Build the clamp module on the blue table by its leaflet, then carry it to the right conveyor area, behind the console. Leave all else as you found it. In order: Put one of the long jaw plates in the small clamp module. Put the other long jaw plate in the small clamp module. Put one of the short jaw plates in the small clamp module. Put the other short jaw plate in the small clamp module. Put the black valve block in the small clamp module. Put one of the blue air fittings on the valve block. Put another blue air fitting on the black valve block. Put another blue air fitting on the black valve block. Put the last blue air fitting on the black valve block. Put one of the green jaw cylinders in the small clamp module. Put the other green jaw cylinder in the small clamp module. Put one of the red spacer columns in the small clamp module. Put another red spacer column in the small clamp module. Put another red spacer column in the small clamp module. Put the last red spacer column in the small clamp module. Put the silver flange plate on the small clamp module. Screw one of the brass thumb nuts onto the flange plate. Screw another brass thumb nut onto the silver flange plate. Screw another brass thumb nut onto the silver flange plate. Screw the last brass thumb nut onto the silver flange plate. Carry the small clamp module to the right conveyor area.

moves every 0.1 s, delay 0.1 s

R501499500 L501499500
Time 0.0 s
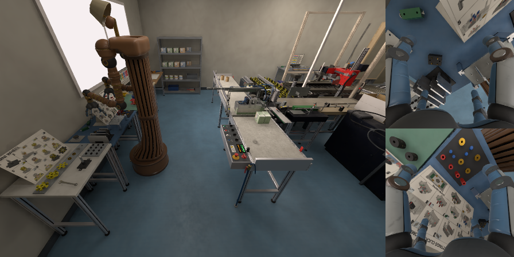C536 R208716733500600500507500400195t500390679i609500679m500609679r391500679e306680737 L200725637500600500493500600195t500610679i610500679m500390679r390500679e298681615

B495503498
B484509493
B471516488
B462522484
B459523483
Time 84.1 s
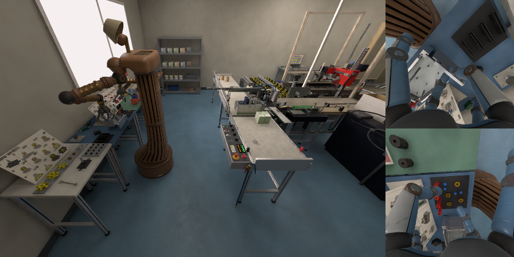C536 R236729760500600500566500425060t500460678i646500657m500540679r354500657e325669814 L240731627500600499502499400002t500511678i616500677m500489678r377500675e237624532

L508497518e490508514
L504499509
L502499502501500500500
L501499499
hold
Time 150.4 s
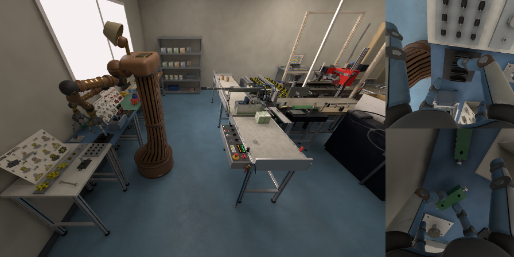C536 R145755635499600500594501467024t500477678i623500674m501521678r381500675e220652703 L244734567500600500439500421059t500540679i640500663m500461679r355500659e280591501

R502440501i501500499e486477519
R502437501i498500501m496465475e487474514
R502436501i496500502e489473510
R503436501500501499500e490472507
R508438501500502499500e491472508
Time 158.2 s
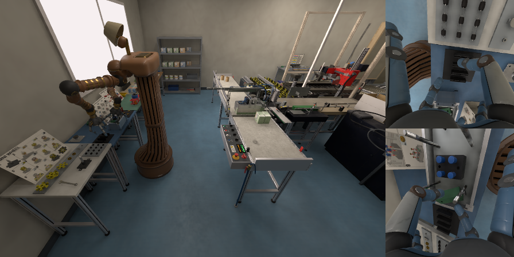C536 R247744644458591504567534434043t500469679i646500658m500531679r354500657e223662728 L244734567500600500439500421059t500540679i640500663m500461679r355500659e279591501

R502505501e499499499
R501505501
R501505501
R502504502
R502504502
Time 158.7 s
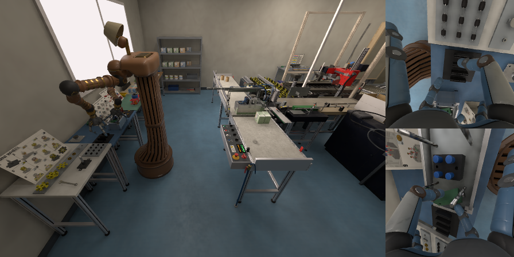C536 R247747644458591504567534434043t500469679i646500658m500531679r354500657e223662728 L244734567500600500439500421059t500540679i640500663m500461679r355500659e279591501

R501505501
R501505501
R500504502
R499504503
R500504503
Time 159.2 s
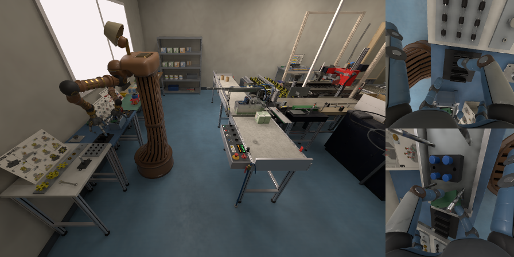C536 R246750645458591504567534434043t500469679i646500658m500531679r354500657e223663729 L244734567500600500439500421059t500540679i640500663m500461679r355500659e279591501

R500503503
hold
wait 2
Rt500505500m500495500
hold
Rt500505500m500495500
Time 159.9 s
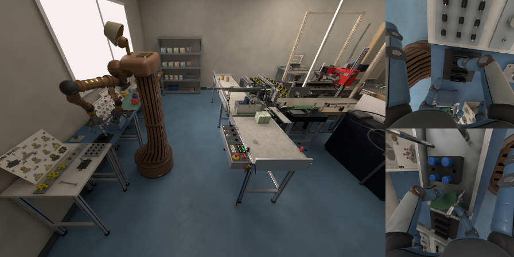C536 R246751645458591504567534434038t500471679i646500658m500529679r354500657e224663729 L244734567500600500439500421059t500540679i640500663m500461679r355500659e279591501

Rt500505500m500499500
Rt500504500
Rt500500499m500497499
Rt500506496i498500502m500486494r503500503
Rt500514492i494500505m500476487r507500506
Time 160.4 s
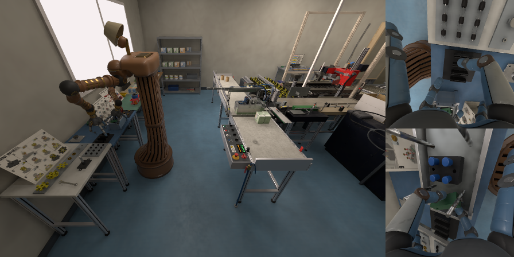C536 R246751645458591504567534434031t500476678i646500658m500526679r354500658e224663729 L244734567500600500439500421059t500540679i640500663m500461679r355500659e279591501

Rt500515492i491500508m501474486r508500506
Rt500509495i492500507m502485492r508500506
Ri492500506r508500506
Rt500511494i492500506m502482490r508500505
Rt500513493m502479489r508500505
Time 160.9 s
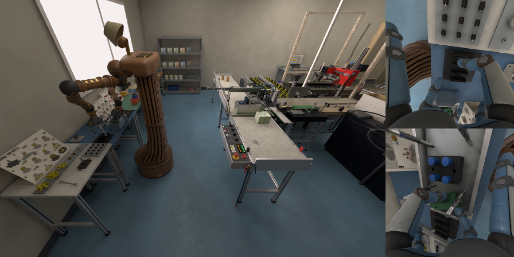C536 R246751645458591504567534434027t500477677i631500670m499524678r367500668e224663729 L244734567500600500439500421059t500540679i640500663m500461679r355500659e279591501

Rt500515492i498500501m503477487r508500505
Rt500517491m503474485r508500505
R501497501r509500505
R501494501i497500502r509500504
R502491501i495500503r507500503
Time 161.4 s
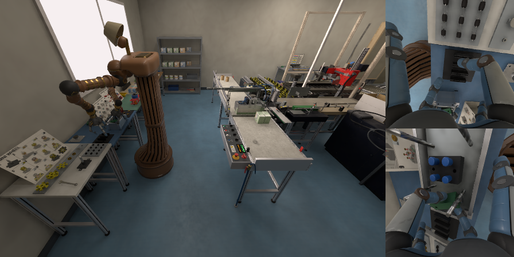C536 R246750645458591504567534434026t500478677i629500671m499524678r380500675e223663729 L244734567500600500439500421059t500540679i640500663m500461679r355500659e279591501

R501490500
R501490499
R501489498
R501487496i498500501m500475485r501500501
R501482493t500514492m498479489
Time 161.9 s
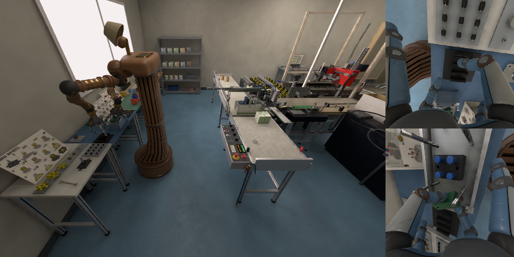C536 R246744644458591504567534434025t500478678i624500674m503522677r384500677e223662728 L244734567500600500439500421059t500540679i640500663m500461679r355500659e279591501

R498478490498503500500m496480489
R493476488496506499500i498500501
R484481488494510497500t500516490m496478487
R475492489491515494500t500517489m496476486e503504517
R470501490489518493500t500518489i498500500e507509522
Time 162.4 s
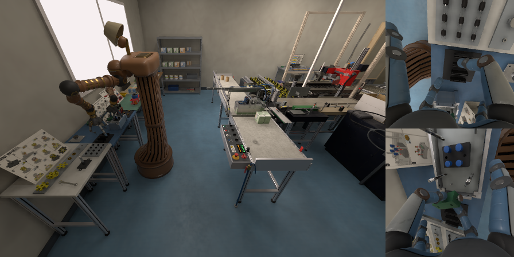C536 R239735637464593502557524421025t500478677i622500675m502522677r384500677e223662730 L244734567500600500439500421059t500540679i640500663m500461679r355500659e279591501

R469504491488519493500t500518490e510513521
R469504491489520493500i498500501e510514517
R470505491490520493500i496500502
R470506491490520493500
R470507491491520492500
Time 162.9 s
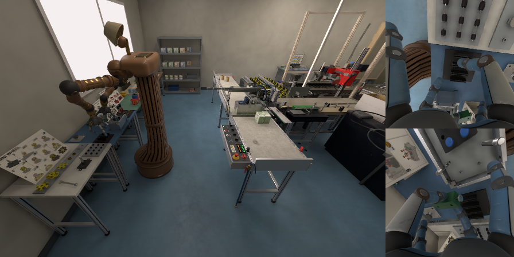C536 R222738631478597495524500403025t500478678i617500677m501522677r384500677e228670738 L244734567500600500439500421059t500540679i640500663m500461679r355500659e279591501

R470511492492519492500
R470518492492519492500
R474526493493517493500
R481534495495513495500e510514493
R488537497497509497500e509512493
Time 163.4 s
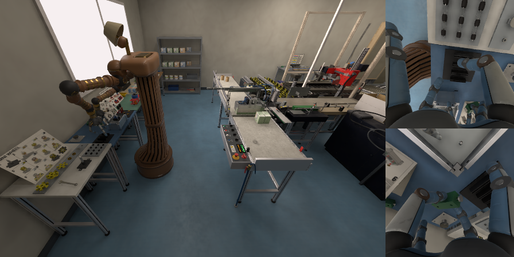C536 R207751626490599489489488401025t500478678i616500677m501522677r384500677e235678737 L244734567500600500439500421059t500540679i640500663m500461679r355500659e279591501

R495535499e509512494
R500530500e508510495
R502523501e506507496
R502514502m497477487e504504497
R502505501e501502498
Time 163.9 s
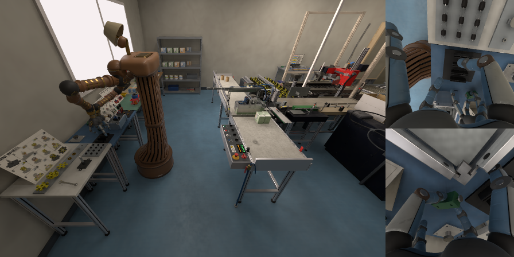C536 R205766626491599488486487402025t500478678i616500677m501522677r384500677e239683735 L244734567500600500439500421059t500540679i640500663m500461679r355500659e279591501

hold
hold
hold
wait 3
R501500501t501519489
R501502501
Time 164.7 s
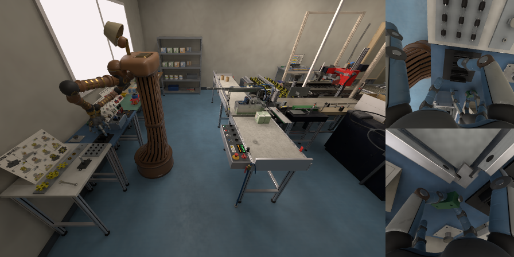C536 R205767626491599488486486402025t500478678i616500677m500522677r384500677e239683735 L244734567500600500439500421059t500540679i640500663m500461679r355500659e279591501

R501504501
R501504501
R501504501500501500500
R501504501
R501504501
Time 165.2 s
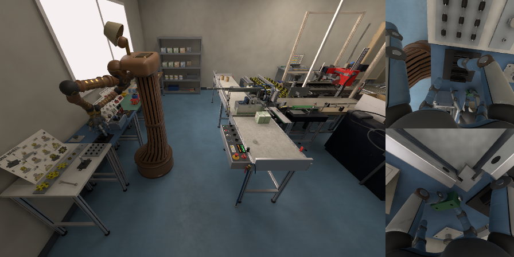C536 R205769626491599488485487402025t500478677i616500677m500522677r384500677e240684734 L244734567500600500439500421059t500540679i640500663m500461679r355500659e279591501

R501505501m499477488
R501505501
R501505501
R501504501m500475486
hold
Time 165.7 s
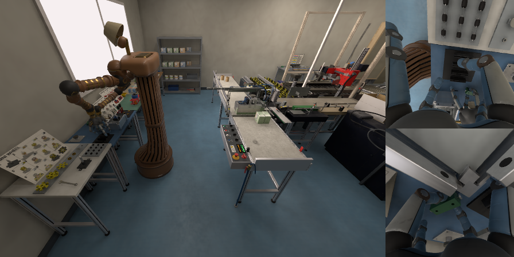C536 R205772626491599488485487402024t500480677i616500677m499524678r384500677e240685733 L244734567500600500439500421059t500540679i640500663m500461679r355500659e279591501

hold
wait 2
Rt500512493m500480490
Rt500504498m500493497
Rt500499500m500501500
Rt500499500
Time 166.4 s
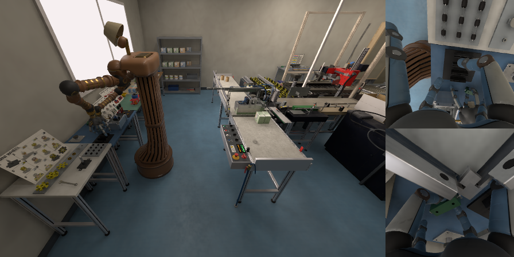C536 R205772626490599488485487402026t500479677i616500677m499524679r384500677e240685733 L244734567500600500439500421059t500540679i640500663m500461679r355500659e279591501

Rt500499499m500501499
Rt500498499m500502499
Rt500494500i506500497m500505499r494500497
Rt500493501i517500491m501506500r483500491
Rt500494502i517500490m501504501r477500486
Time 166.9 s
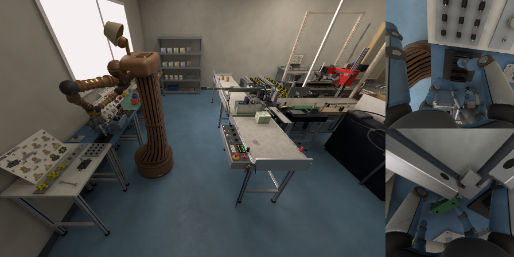C536 R205772626491599488485487402038t500472677i622500674m499530678r378500674e240685733 L244734567500600500439500421059t500540679i640500663m500461679r355500659e279591501

Ri516500489r482500488
Rt500498501i514500489r486500490
Ri512500491r491500493
hold
Ri504500497r498500498
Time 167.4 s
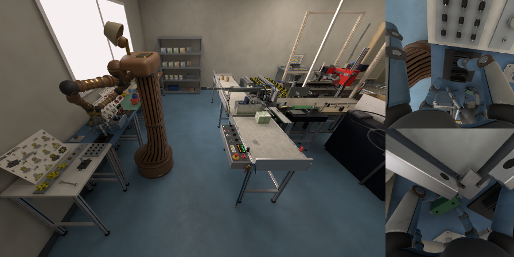C536 R205772626491599488485487402044t500468679i645500658m500532679r355500658e240685733 L244734567500600500439500421059t500540679i640500663m500461679r355500659e279591501

hold
Rm500499500r499500499
R498498501502503498500t500501500
R495496501504506496500
R494495501505507495500
R494495501505507496500
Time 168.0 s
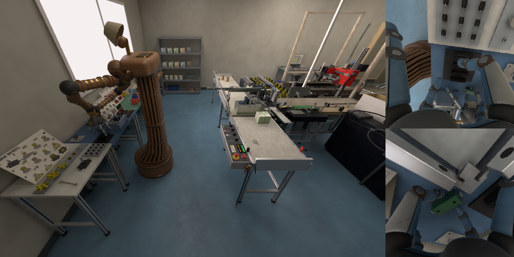C536 R204772626494600492479491403042t500469679i646500658m500531679r354500657e238684729 L244734567500600500439500421059t500540679i640500663m500461679r355500659e279591501

R493495501505506496500
R494495502504506496500
R497496501503504498500
hold
hold
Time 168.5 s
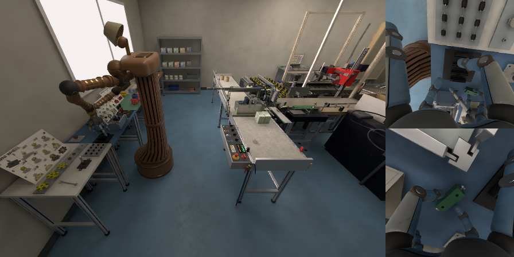C536 R201770626500600500469500405042t500469679i646500658m500531679r354500657e236681723 L244734567500600500439500421059t500540679i640500663m500461679r355500659e279591501

hold
Rt500504500m500495500
hold
Rt500505500m500495500
Rt500505500m500494500
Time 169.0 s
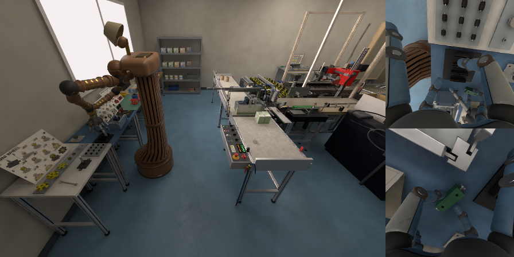C536 R201770626500600500469500405033t500474679i646500658m500526679r354500657e236681723 L244734567500600500439500421059t500540679i640500663m500461679r355500659e279591501

Rt500504500m500494500
Rt500499500m500494500
Rt500502499m500496498
Rt500508496i497500502m500489493r504500504
Rt500514493i493500506m500483490r507500506
Rt500515492i492500506m500481488r507500506
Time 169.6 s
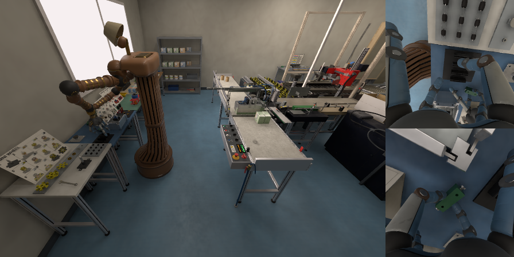C536 R201770626500600500469500405025t500476679i644500659m500521678r356500659e236681723 L244734567500600500439500421059t500540679i640500663m500461679r355500659e279591501

Ri492500506r508500506
Ri492500506m500481489r508500506
Ri492500505r508500506
Ri492500505r508500505
Ri492500505m500482490r508500505
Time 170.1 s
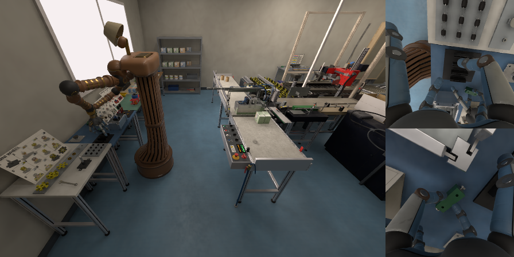C536 R201770626500600500469500405024t500477678i631500669m500521678r368500668e236681723 L244734567500600500439500421059t500540679i640500663m500461679r355500659e279591501

Ri492500505r507500504
R501497502i491500505r508500504
R501489502i492500504
R501479501i494500503r506500503e493491502
R501467501i495500502r506500503e490487504
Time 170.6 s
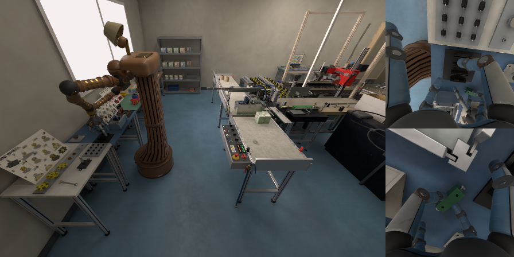C536 R201767627500600500469500405024t500477678i619500675m500521678r379500675e235680725 L244734567500600500439500421059t500540679i640500663m500461679r355500659e279591501

R501456501e489486504
R504447502500499500500e487484505
R509442504500498500500e487482507
R523447510500495499500e492487513
R539458517500491499500e497494518
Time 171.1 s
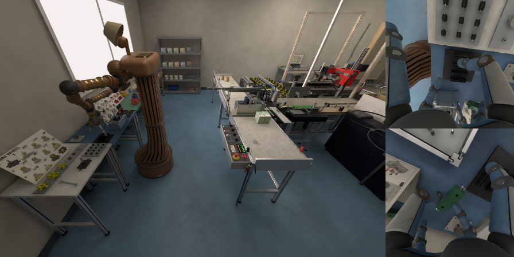C536 R204740628499600499471499404024t500477678i615500677m500521678r384500677e230672731 L244734567500600500439500421059t500540679i640500663m500461679r355500659e279591501

R551473522501488499500e503502521
R556485524501487499500e507506521
R558495523501486499500e500495521
R556505523501487499500e498491519
R541519518501490499500e504501514
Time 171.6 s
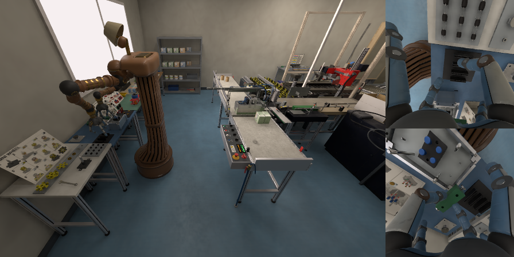C536 R232731639498600499495499400024t500477678i615500677m500521678r384500677e231672744 L245734567500600500439500421059t500540679i640500663m500461679r355500659e280591501

R525530510501494499500e509510507
R512529505e508510502
R504522502e505507501
R502512501
hold
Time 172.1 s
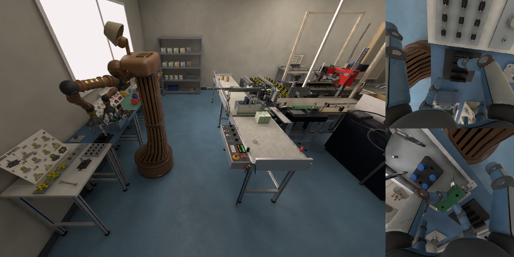C536 R242744643499600500502500400024t500477678i615500677m500521678r384500677e235676747 L244734567500600500439500421059t500540679i640500663m500461679r355500659e279591501

hold
hold
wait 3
R500500501
R500502500501500500500
R501503500502500500500
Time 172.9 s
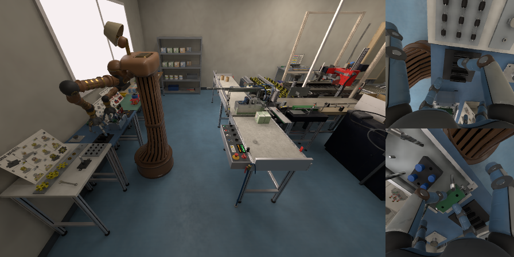C536 R241745643499600500502500400024t500477678i615500677m500521678r384500677e235676746 L244734567500600500439500421059t500540679i640500663m500461679r355500659e279591501

R501503500
R500503501501500500500
R501503501
R501503501
R501503501
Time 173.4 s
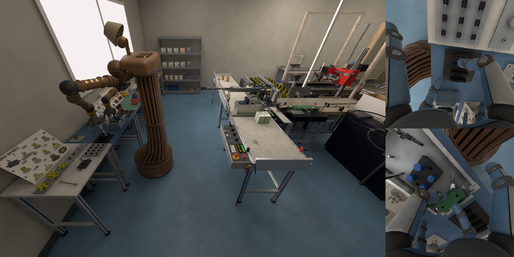C536 R241747643500600503502503400024t500477678i615500677m500521678r384500677e235677745 L244734567500600500439500421059t500540679i640500663m500461679r355500659e279591501

R501502501
hold
Rt500514492m500483491
hold
hold
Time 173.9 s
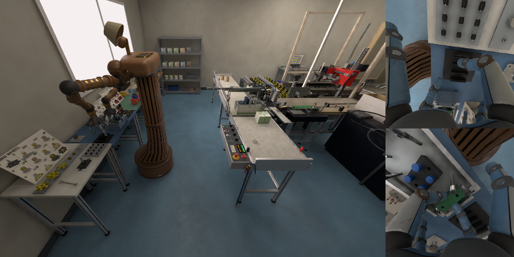C536 R241748643500600503502503400024t500478678i615500677m500521678r384500677e235677745 L244734567500600500439500421059t500540679i640500663m500461679r355500659e279591501

Rt500507497m500491496 L495492507500496500500t500495500m500506500e503508498
Rt500499500m500499500 L488486513500491500500e505514496
R501498501m500500499 L481485520499485501500t500495500m500506500e492514501
R501496501t500498500m500501499 L472486529499479501500t500495500m500505500e478518507
R500487502t500498500i502500499m500503499r498500499 L464487536500474501500t500497499m500504498e469521512
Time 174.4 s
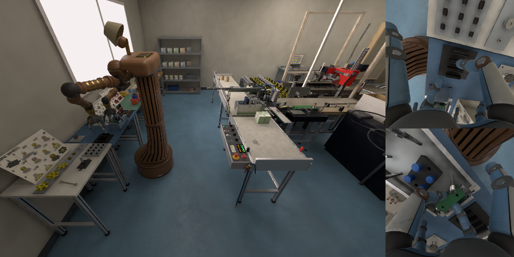C536 R242748643500600503502503400026t500476678i615500677m500522678r384500677e235677745 L237729573499600500454499411048t500534679i640500663m500467679r355500659e277597501

R500478504500499500500t500496501i515500492m500506501r484500491 L460488540500471501500t500489495i503500497m500517492r502500501e463521516
R501473513500498500500i521500489r478500487 L458488541500470502500t500498499i506500495m500504498r499500499e459521522
R501474526500496500500t500498500i517500490r478500486 L458488541500470502500t500492497i503500497m500512495r501500501
R500481542499493500500i516500489m500502500r485500489 L459488541500470502500t500488494i499500500m500517491r502500502
R500489555500491499500t500499500r491500493 L459488541500470502500t500503503i504500497m500493504r496500496
